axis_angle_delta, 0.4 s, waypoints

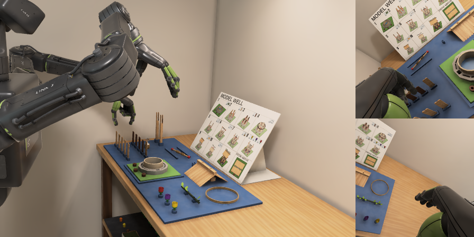R 426 9 393, 0 0 -100, 100 0 0, 96, tips 15 -12 123, 21 106 124, 4 106 125, -13 107 122, -28 104 102. L 354 482 171, 0 0 -100, -97 -24 0, 29, tips 15 -16 125, 16 -76 126, 6 -44 74, -10 -40 66, -22 -38 59. Base. Camera 330 -1023 601, 16 95 -26, 99 -15 4

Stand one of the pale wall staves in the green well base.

right position: 0.0 0.0 0.0; thumb: 0.0 0.0 0.0
left position: 0.6 0.1 -3.6; rotation: 0.02 -0.02 1.00 2.3; gripper: 2.0; thumb: 0.0 -0.7 0.0; index: 0.0 0.8 0.0; middle: 0.0 0.0 0.0; ring: 0.0 0.0 0.0; little: 0.1 0.0 0.0
base: 0.0 0.0 0.0
